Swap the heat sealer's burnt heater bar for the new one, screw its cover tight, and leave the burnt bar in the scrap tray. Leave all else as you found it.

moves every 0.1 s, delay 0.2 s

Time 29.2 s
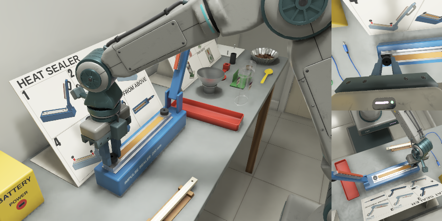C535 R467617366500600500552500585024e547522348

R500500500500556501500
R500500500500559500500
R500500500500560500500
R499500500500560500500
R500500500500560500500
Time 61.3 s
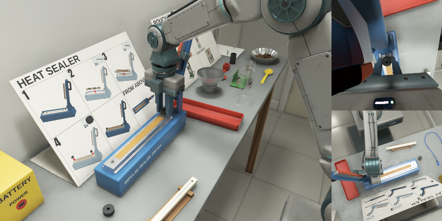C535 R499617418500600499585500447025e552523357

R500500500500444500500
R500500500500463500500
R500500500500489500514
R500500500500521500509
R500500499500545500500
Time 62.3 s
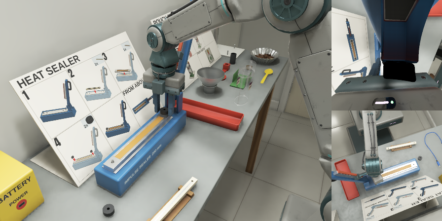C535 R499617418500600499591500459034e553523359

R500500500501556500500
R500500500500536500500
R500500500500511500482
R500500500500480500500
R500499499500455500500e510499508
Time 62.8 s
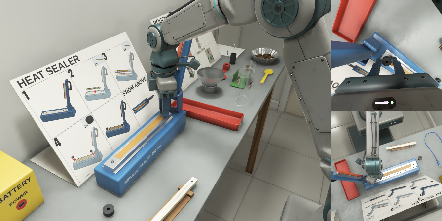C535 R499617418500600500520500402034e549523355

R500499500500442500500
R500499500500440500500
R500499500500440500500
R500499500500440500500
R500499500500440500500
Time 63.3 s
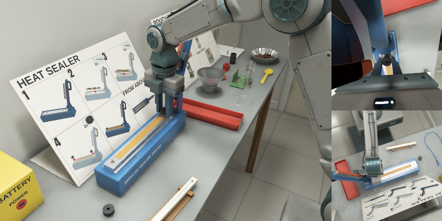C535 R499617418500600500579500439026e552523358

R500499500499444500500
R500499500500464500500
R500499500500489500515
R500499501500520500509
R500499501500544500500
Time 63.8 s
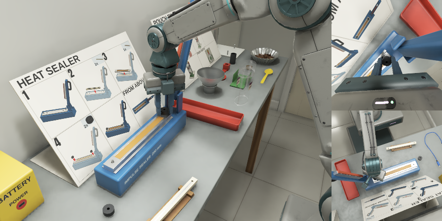C535 R499617418500600500596500528026e556523361

R500500500500557500500
R500500499500560500500
R500500500500560500500
R500500501500560500500
R500500501500560500500
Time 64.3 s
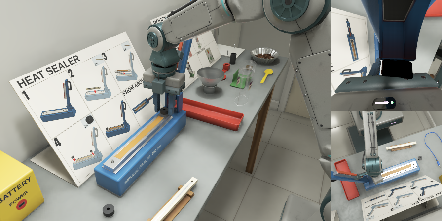C535 R499617418500600499587500450035e553523358

R500500500500556500500e494500495
R500500500500537500500
R500500500500511500481
R500500500500479500500
R500500500500455500500
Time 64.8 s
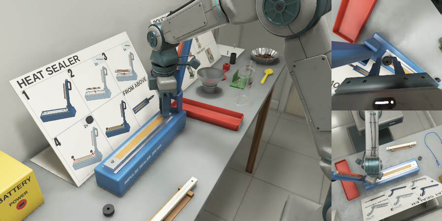C535 R499617418500600500520500402035e550523356

R499500501500443500500
R499501501501440500500
R499501501500439501500
R500500501500439501500
R500501501500440501500
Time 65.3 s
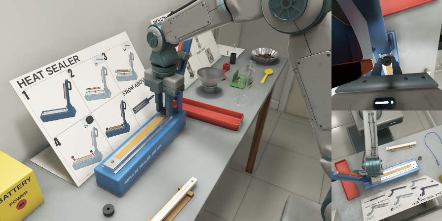C535 R499617418500600500585500447026e552523358

R500501500500444500500
R499501500500463500500
R499501500500484501500
hold
hold
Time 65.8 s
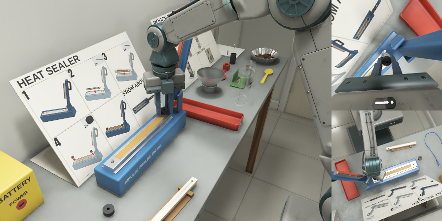C535 R499617418501600499596500528026e556523361

R499501500500523500514
R500500500500546500509
R500500500500559500500
R500499501501560501500
R500500501501560500500e495500494
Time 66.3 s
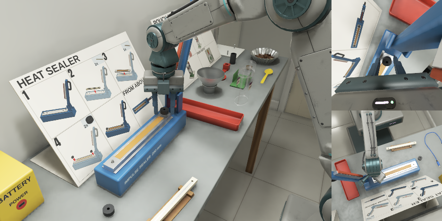C535 R499617418501600499599499489035e554523360

R500500500500560500500
R500500500500560500500
R499500500500556500500
R499500499500536500500
R500500500500511500481
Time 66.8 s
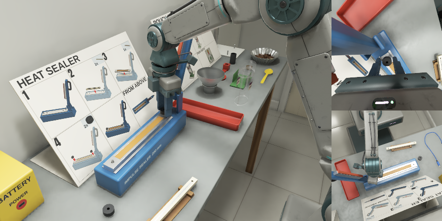C535 R499617418500600500541500409035e551523357

R501500500500479500500
R500500500500455500500
R500500500500443500500
R500500501500440500500
R500500501500440501500
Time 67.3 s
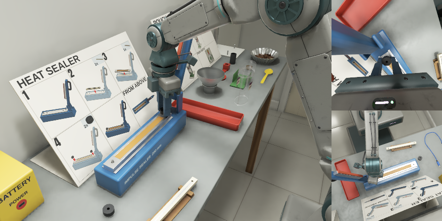C535 R499617418500600499556500417026e551523356

R500500501500440501500
R499500502500440500500
R499500502500444500500
R499500502500464501500
R499500502500489500514
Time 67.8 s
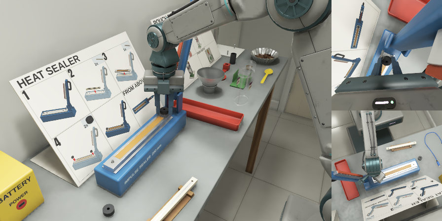C535 R499617418500600499600500507026e555523360

R498500502500520500509
R499500502500545500500
R500500500500558500500
R500500499501560500500
R500500499501559500500e495499493
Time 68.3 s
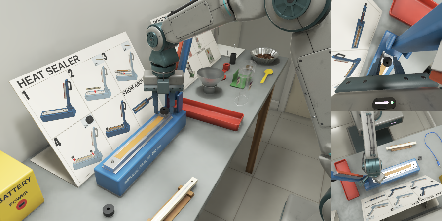C535 R498617418500600499599500489035e554523360

R500500499500559500500
R501500500500560501500
R500501500500556500500
R500500500500537500500
R500500501500511500481
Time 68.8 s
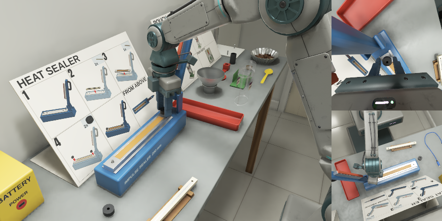C535 R499617418500600500550500413035e551523357

R500500500500479500500
R500500499500455500500
R500500501500443500500
R500500501500440500500
R500500501500440500500
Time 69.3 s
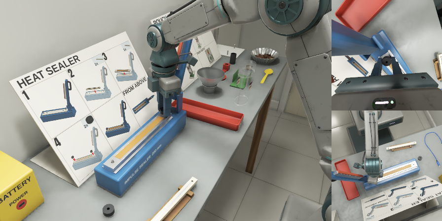C535 R499617418500600499556500417026e551523357

R500500501500440501500
R500499501500440501500
R500499501500444501500
R500499501500463501500
R500499501500488500514
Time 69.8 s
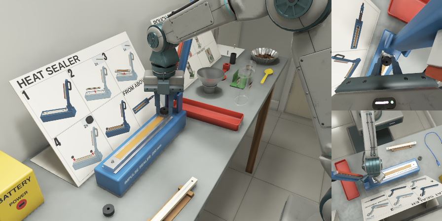C535 R499617418500600499600500496026e555523360

R500499501500520500509
R500500501500545501500
R500501500500557501500
R500500499500559500500
R499500499500560500500e493501494
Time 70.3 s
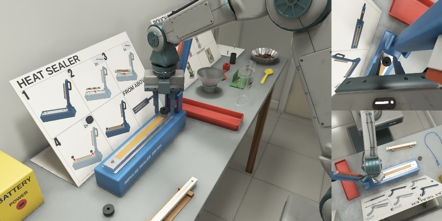C535 R499617418500600499599500489035e555523360

R498500500500560500500e494501494
R500500500500560500500
R500499500500556500500
R500500499500536500500
R500500500500511500481
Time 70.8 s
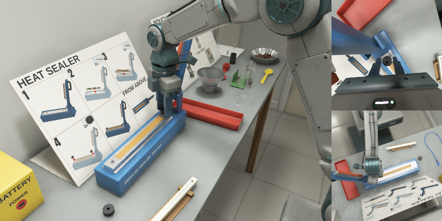C535 R499617418499600500550500413035e551523357

R500500500500479500500
R500500500500456500500
R500500500500443500500
R500500500500440500500
R499500500500440500500
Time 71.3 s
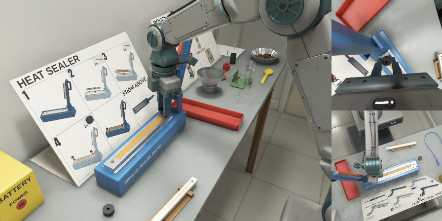C535 R499617418500600499556500417026e551523356

R499500501500440500500
R499500501500440500500
R499500501500444500500
R499500501500463501500
hold
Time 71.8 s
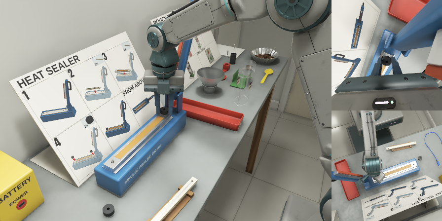C535 R499617418500600499600500507026e555523360

R499500501
R499500501500500500500
hold
hold
R500500500
hold
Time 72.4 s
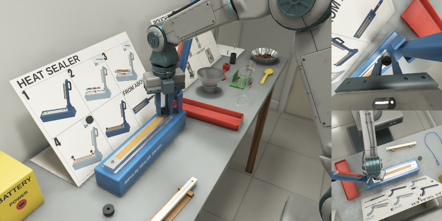C535 R499617418501600499595500530026e556523361

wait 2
R500500501500524500514
R500500501500547500509
R500499501500559500500
R500499500500560500500
R500500500500560500500
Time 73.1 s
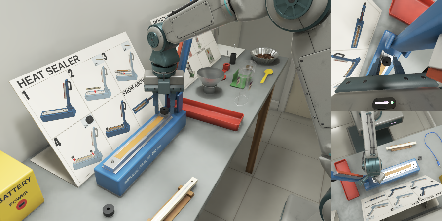C535 R499617418500600499599500489035e555523360

R499501500500560500500
R500500500501559500500
R500499500501556500500
R500500499500537500500
R500500500500512500481
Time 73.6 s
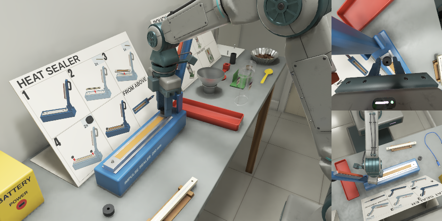C535 R499617418500600500541500409035e550523356

R500500500500483500500
R500499500500463500500
R500499501500453500500
R500500501500452500500
R500499501500452500500
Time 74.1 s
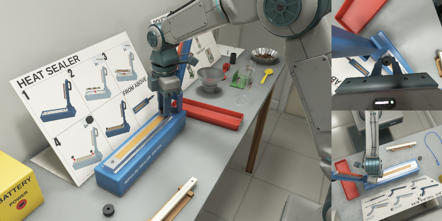C535 R499617418500600500543500410026e550523355

R500499501500451500500
R500500501500451500500
R500500500500452500500
R500500500500452500500e510500509
R500500501500455500500
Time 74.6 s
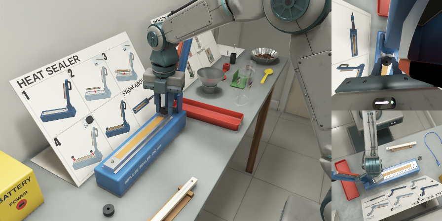C535 R499617418500600499598500480026e553523358

R500500501500470500500
hold
R500498500
R500497500
hold
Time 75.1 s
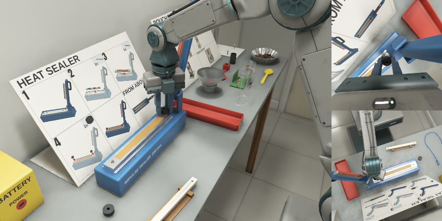C535 R499617418500600499595500532026e556523361

hold
R500500500
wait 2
R500495500
R501490499
R504486497
R506486494500498500500
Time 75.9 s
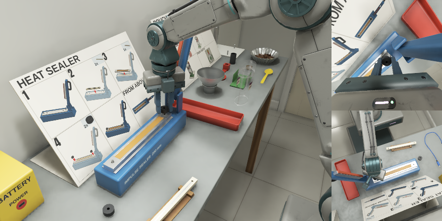C535 R498616418500600500595500531026e556523361

R508489490499492500500
R510493487499485500500
R512497485500481500500
R514499485500480500500
R515501485500480500500
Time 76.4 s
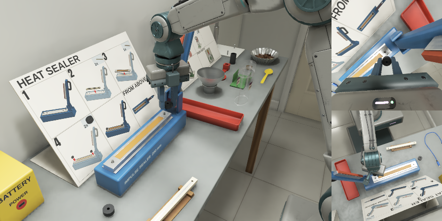C535 R502610414500600499591500541026e561520357

R514503487500480500500
R512507488500481500500
R510513489500483500500
R509522492500486500500
R509531495500488500500
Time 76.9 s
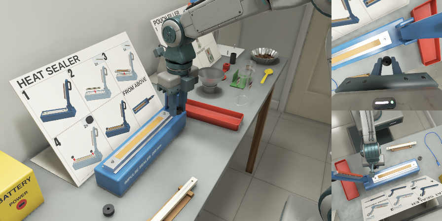C535 R508611407500600500572500570026e567516352

R507541499499488500500
R504546502500488500500
R501541502500492500500
R500531501
R500520500
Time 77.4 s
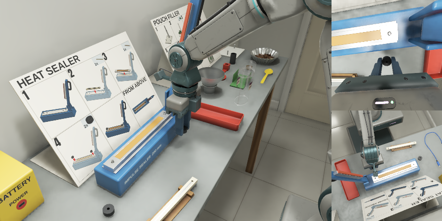C535 R512628405500600499554501584026e565518356

R501513499
hold
hold
hold
hold
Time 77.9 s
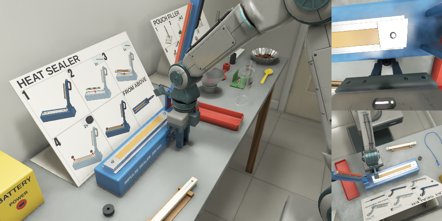C535 R512637405500600499551500586026e561521361

R500500500500500500516
hold
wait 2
R500499500
R501493500
R501485500500500500507
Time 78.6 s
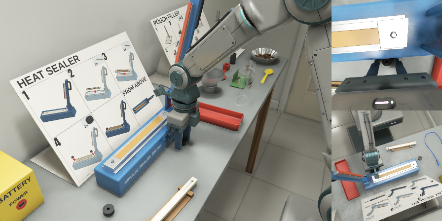C535 R512638405500600500551500586042e561521361

R502475499500502500500
R502469496500505500500
R501461492500515500500
R498456488500525500500
R489460485500530500500
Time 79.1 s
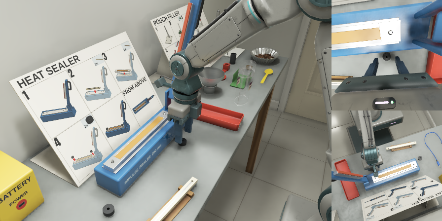C535 R513629405500600500554500584049e565518356

R479470482500530500500
R469482479499530499500
R461490477499531499500
R455497476500532500500
R453501477500531500500
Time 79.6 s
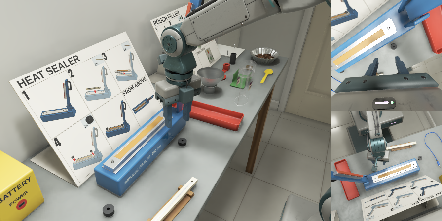C535 R506612397500600500587500550049e567514346

R457502478500530500500
R463503481500530500500
R471504484500531501500
R477506488500532501500
R484507492500533501500
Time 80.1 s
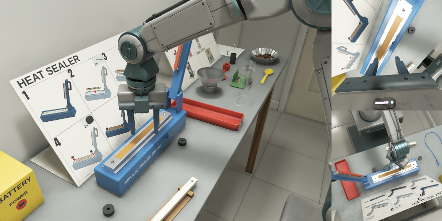C535 R484611386501600499600499498049e555518346

R489507496500531500500
R495504498500520500500
R498502500500508500500
hold
hold
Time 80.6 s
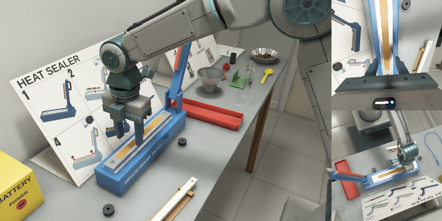C535 R477614382500600499586500450049e549520345

hold
R501509500500500500503
R502517501
R501518501500501500495
R500512500
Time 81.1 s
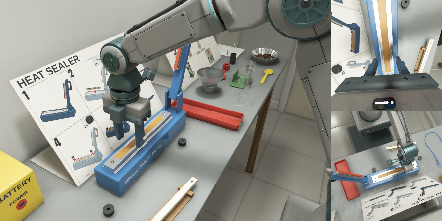C535 R477617382500600499586500448052e548521345

R500506499
hold
hold
R500500500500500500468
hold
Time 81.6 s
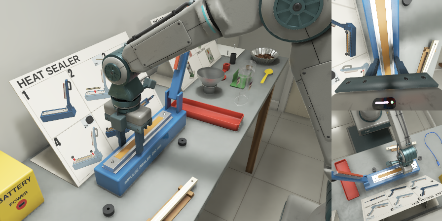C535 R477621382500600499585500448047e547522346

hold
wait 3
R500492500
R500483500
R504477495
R510478489
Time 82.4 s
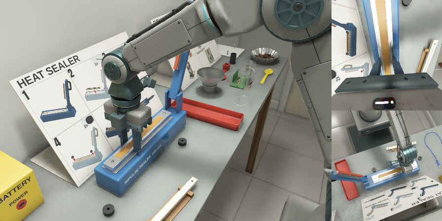C535 R477619382500600499585500448031e547522346

R522484477500502500500
R533493470500503500500
R541509475500504500500
R543522489500503500500
R540531508500503499500
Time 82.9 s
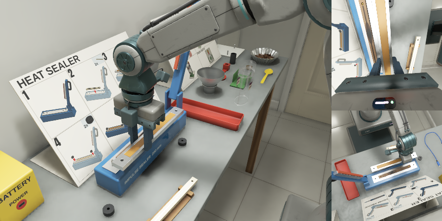C535 R487612372499600500584500445031e557516339

R536534520500502499500
R530534523500502499500
R525531519
R517527512
R511524508e493505513
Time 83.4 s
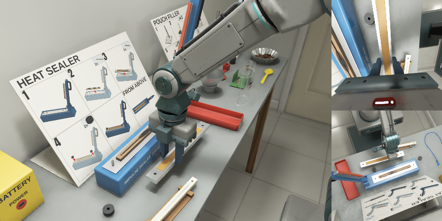C535 R505628378500600499581500442031e562514340

R504518504
R502512501
R500506499
hold
R500502500500501500500
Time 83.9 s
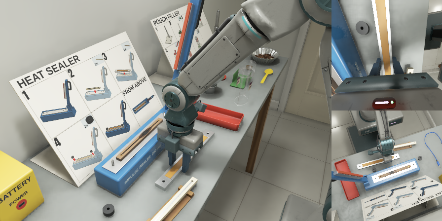C535 R509638381500600500581500442031e559516345

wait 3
R500502500500500500516
R500501501
hold
hold
R500499500
R500493500
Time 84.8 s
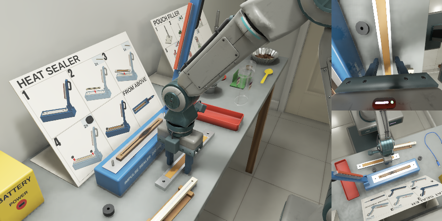C535 R509638381500600499581500442047e559516345

R500485500500500500486
R497476501
R494471502
R486465503500499500500
R480461504500498500500
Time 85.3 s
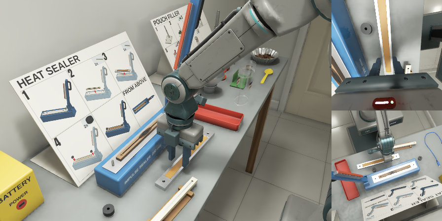C535 R508631381500600500581500442033e562515343

R472460506500498500500
R467464508500497500500
R463478508500497500500
R462493507500497500500
R465505506500497500500
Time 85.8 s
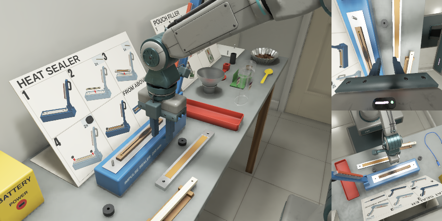C535 R496612384500600500583500445033e563514341

R471508506
R480508505
R487506503500499501500
R494503502
hold
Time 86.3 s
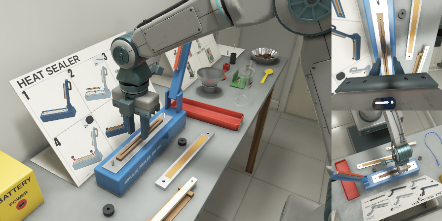C535 R481615387500600500585500447033e551520346

hold
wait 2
R500509501500500500503
R501517502
R501518502500500499495
R500512501
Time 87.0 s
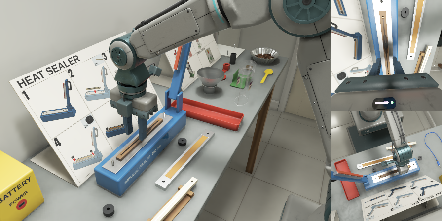C535 R480616387499600500586501448037e550520347

R500506500500500500500
hold
hold
hold
R500500500500500500476
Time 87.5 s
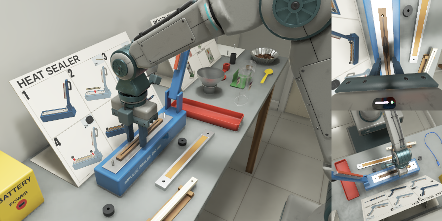C535 R480621388500600500585500448032e548522348

hold
hold
hold
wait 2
R499493500
R500485500
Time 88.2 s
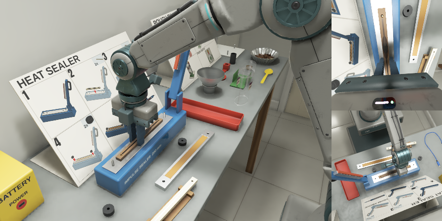C535 R480621388500600500585500448015e548522348

R502478500
R505476500500498501500
R507476501500487500500
R507478502500475500500
R508477503500468500500
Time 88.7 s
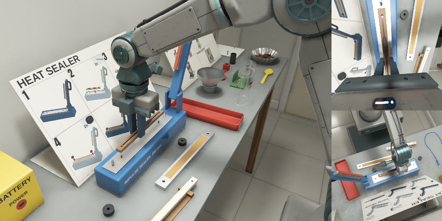C535 R482613388499600499587500450015e551520347

R510476502500466500500
R515475502500466500500
R520477501500467499500
R530482501500473499500
R538487500500480500500
